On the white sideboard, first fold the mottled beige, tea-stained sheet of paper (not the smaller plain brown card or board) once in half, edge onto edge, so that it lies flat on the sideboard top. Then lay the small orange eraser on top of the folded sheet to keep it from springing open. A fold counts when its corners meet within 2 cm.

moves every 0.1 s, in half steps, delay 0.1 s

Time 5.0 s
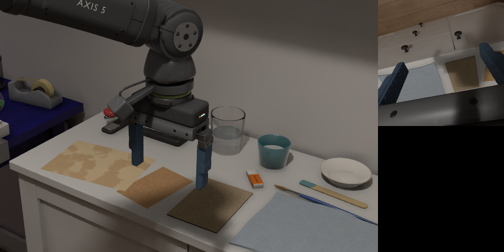C526 R493616449500600500416500554110

hold
R492506517
R478516541500498500500
R464526568500496500500
R455534587500494500500
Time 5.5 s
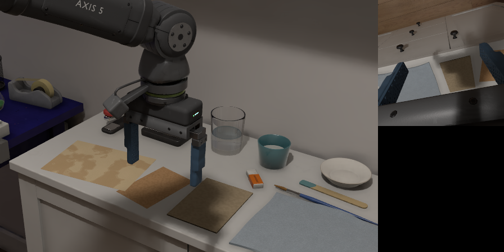C526 R491617453500600500415500553110

R451540600500494500500
R448542605500494500500
R447540603502494499500
R447540603502494499500
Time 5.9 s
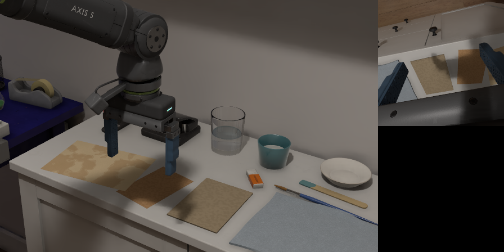C526 R479627476500600499413501549110

R447540603501494502500
R445542604501494502500
R445542604502492499500
R446542606502492499500
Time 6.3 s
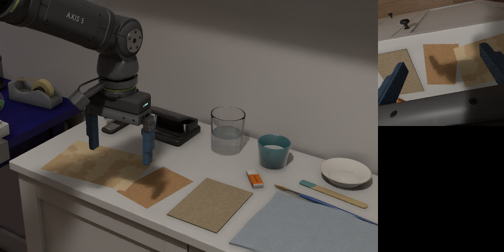C526 R467635499500600499411500545110

R449540603502494499500
R449540601500494500500
R455532587
R464528572502496501500
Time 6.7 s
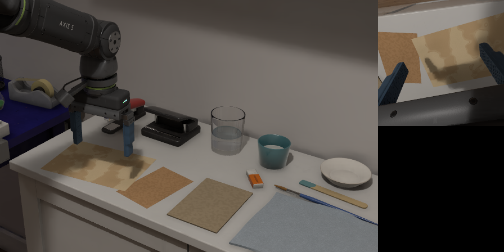C526 R456644521500600499409501540110

R479516545
R491508519
hold
hold
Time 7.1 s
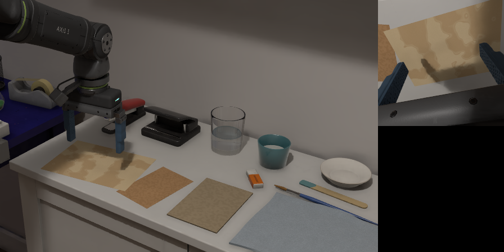C526 R452647529500600500408500539110

hold
hold
R501516512
R502534524500498500500
R502546529
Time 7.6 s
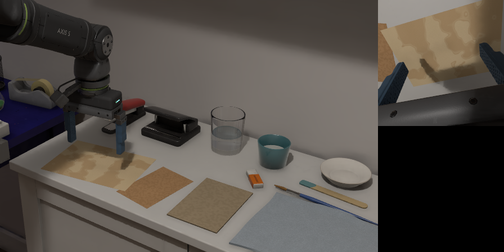C526 R452649530500600500408500539110

R503548526
R501546518
R500540508
R501528502
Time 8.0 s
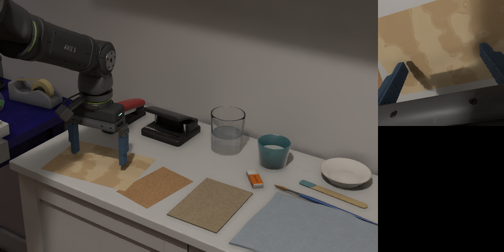C526 R452659535500600500408500539110

R500520500
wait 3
R500506500500500500490
R501504502500500500490
R501504502500500500490
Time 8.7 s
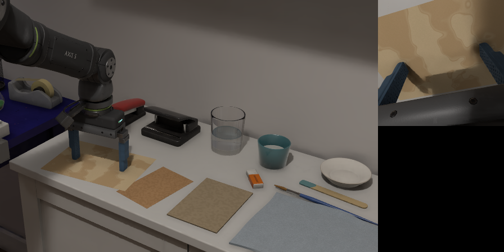C526 R453662535500600500408500539110

R501504502
R501504502500500500490
R501504502500500500490
R501504502500500500490
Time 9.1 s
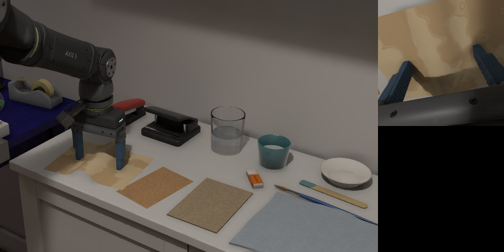C526 R453662536500600500408500539093

R501504502500500500490
R501504502500500500490
R501504502500500500490
R501504502500500500490
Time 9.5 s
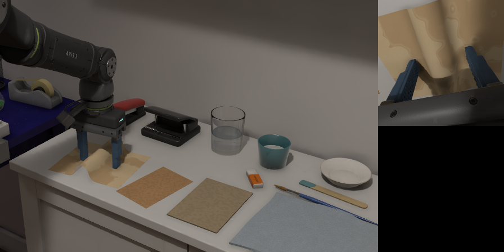C526 R453662536500600500408500539071

R501504502500500500490
R500504500500500500490
R500504500500500500490
R499504498500500500490
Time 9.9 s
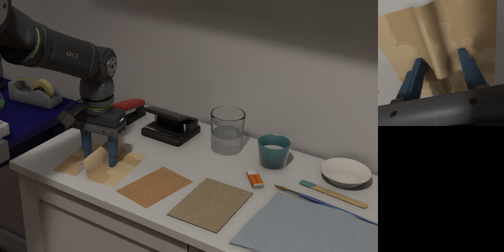C526 R453662536500600500408500539051

R499504498500500500490
R499504498498500501490
hold
R500504500500500500497
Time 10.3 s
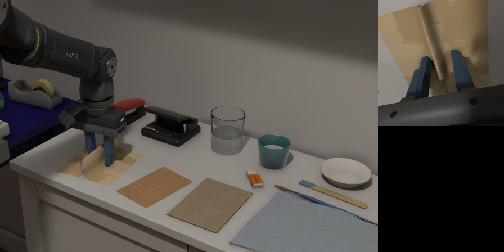C526 R453662536500600500408500539032

hold
R500500500
R500492500
R500482500500500500490
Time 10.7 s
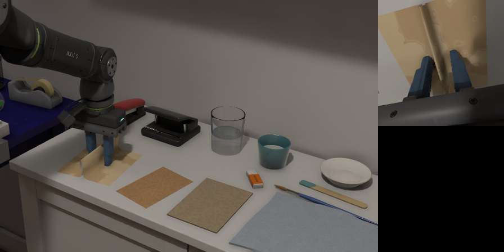C526 R453662536500600500408500539029

R500476500500500500490
R500474500500500500492
R500476500
R500480500500500500497
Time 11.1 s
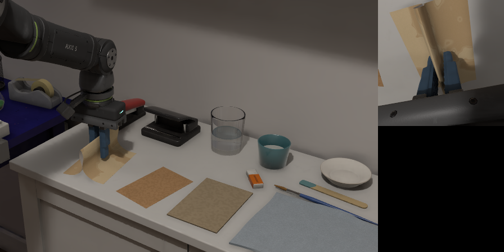C526 R453657536500600500408500539011

R500486500
R500490500
hold
hold
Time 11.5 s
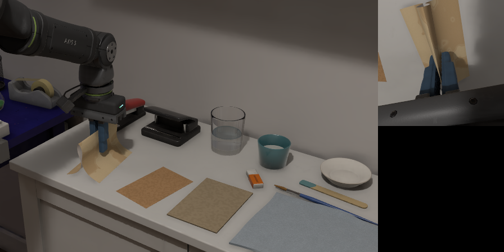C526 R453654536500600500408500539006

R500500500500500500495
hold
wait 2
R496480501501500504500
R494460502505500511500
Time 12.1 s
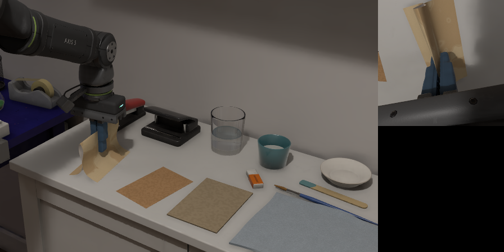C526 R453654536500600500408500539002

R487456506510500522500
R478468510513500532500
R474482511514500538500
R472494512517500541500
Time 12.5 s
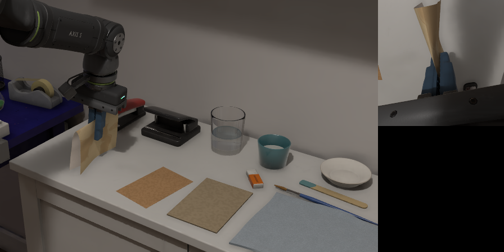C526 R450646537486599506409484538002

R474506511517500541500
R476510511517500541500
R484512509517500541500
R487514506517500539500
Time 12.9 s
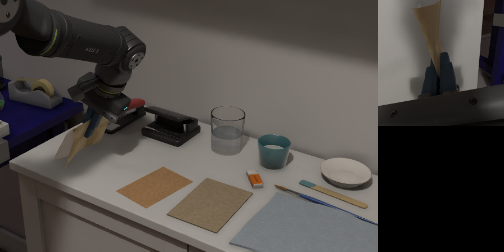C526 R444646540457589518418454534002

R493522504517500539500
R500528500516500537500
R513530494511500524500
R520528490
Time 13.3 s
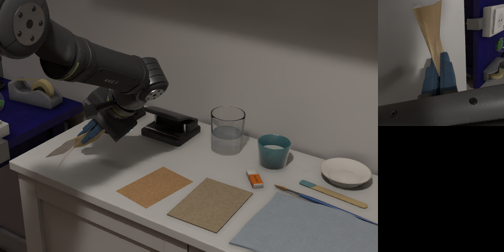C526 R443650541434570527435429527002

R513516494
hold
hold
hold
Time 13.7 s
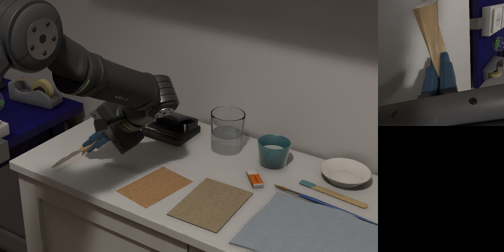C526 R445654540432567528438426526002

R500500500500500500540
R500500500500500500540
R500500500500500500540
R500500500500500500540
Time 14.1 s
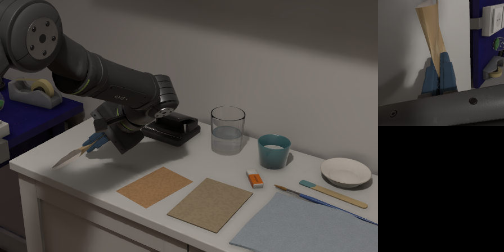C526 R445654540432567528438426526002

R500500500501500502531
hold
hold
hold
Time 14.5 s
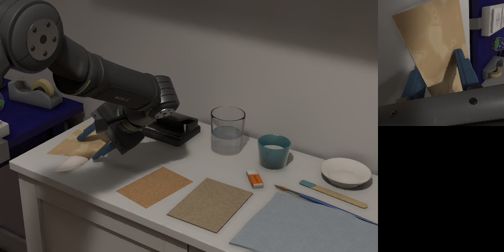C526 R445654540431567529438425525050

R500500500500500500521
R502494499
R505490496499500498523
R509484495
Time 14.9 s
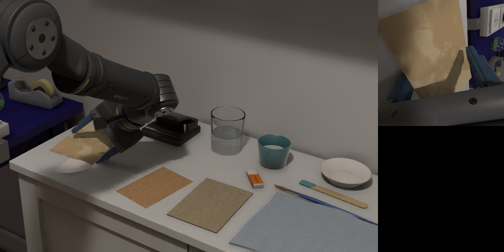C526 R445653540431566529439425525074

R520490490
R526488489
R538492486
R547496481499500498500
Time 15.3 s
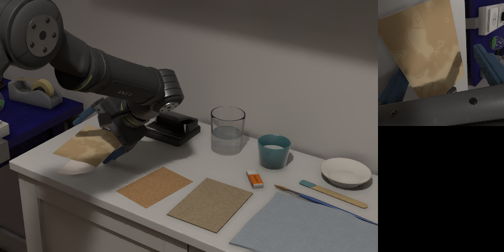C526 R448650538431567529438426525094

R548498479499500496500
R546496479496500493500
R539496483495500491500
R528496490496500493500
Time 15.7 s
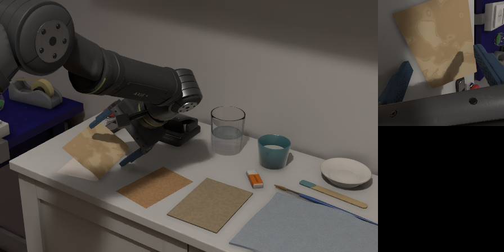C526 R459649534433569528436428526094

hold
R500500500499500498500
hold
hold
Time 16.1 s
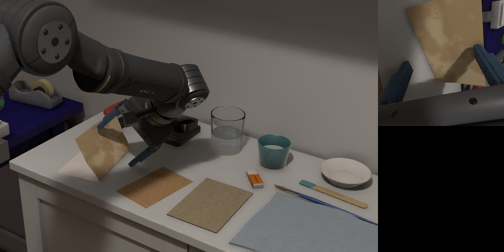C526 R462649533436572527434430528094

R500500500
hold
hold
hold
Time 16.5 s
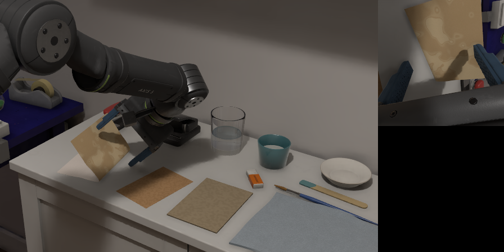C526 R462649533436572527433431527094

hold
hold
hold
hold
